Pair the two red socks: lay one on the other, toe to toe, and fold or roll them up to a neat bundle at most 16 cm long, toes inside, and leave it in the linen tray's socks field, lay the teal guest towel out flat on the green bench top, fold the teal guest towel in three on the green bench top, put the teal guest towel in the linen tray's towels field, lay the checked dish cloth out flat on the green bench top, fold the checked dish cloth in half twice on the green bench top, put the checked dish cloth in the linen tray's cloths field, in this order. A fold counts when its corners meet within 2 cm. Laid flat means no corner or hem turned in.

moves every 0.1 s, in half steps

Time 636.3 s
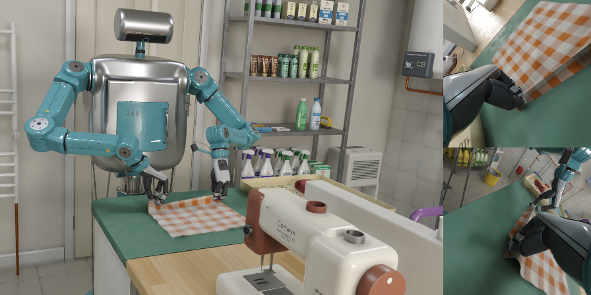C512 R455633627500600501589499545000t514540625i520547624m504551626e363580618 L507632648488596524457473586000t516464625i521451625m504451626e534589724

L502502496505500503500
hold
L502500501
Li499513495
Rt501505498i500501500m500501499 Lt501487495i500505498m500501498
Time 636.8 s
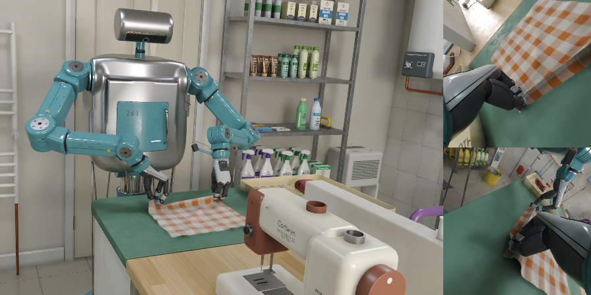C512 R455633627500600500589500545000t514540625i520547624m504551626e364580618 L507632648488596525458472586000t516464625i522451625m504451626e534589722

R501500503t501493500i501513502m500511500 Lt500501498i500489501m500489499
Rt501485500i501520502m500514500 L500500500498500499500t499510499i499481502m500481500
R501498503t501483500i501520501m500513499 Lt499512500i499480501m501483500
R501498503500502500500t500488500i500515500m500511500 L502500501t499512500i499484499m500487500
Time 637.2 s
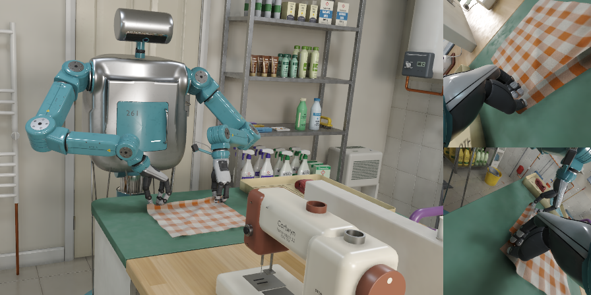C512 R455633627500600500589500545019t515529625i521562627m504564625e364580618 L507632648488596525458473586021t515471624i522436627m504435626e534589723

R499496502t500495500i500508499m500506500 L501498503498500499500t500505500i499494499m500495500
Lm500498500
R500496500i500501499 L502496501498500499500
R500490500500502500500 L502492501495500497500
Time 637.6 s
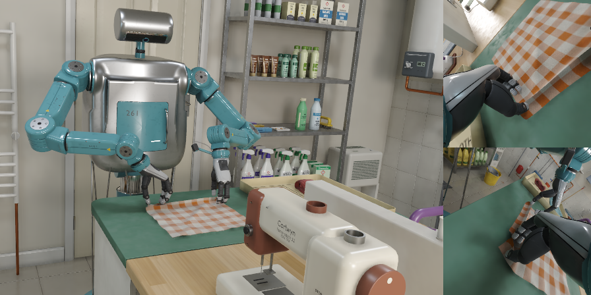C512 R455632627500600500590500544031t515524624i521569626m504569625e364580618 L507632648489597523457474587031t515476624i521430626m504430626e534589723

R500482500500504500500 L500486504491500496500
R498476499500504500500 L501478503489498495500
R499472497500506500500 L504472502489500495500
R499470493500516500500 L505470498491500496500
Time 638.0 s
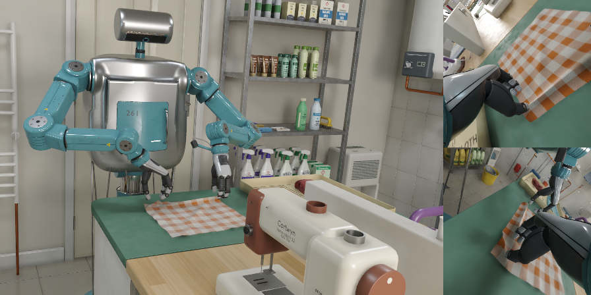C512 R455627627500600500591500541031t515524625i521570625m504569625e363578617 L508627648492598516456482588031t515476624i521430626m504430625e536588726

R500470491500526500500 L506470496491500496500
R501472485500530500500 L511472492492500494500
R502472481500530500500 L512472488492500494500
R504470473500532500500 L517468484489500495500
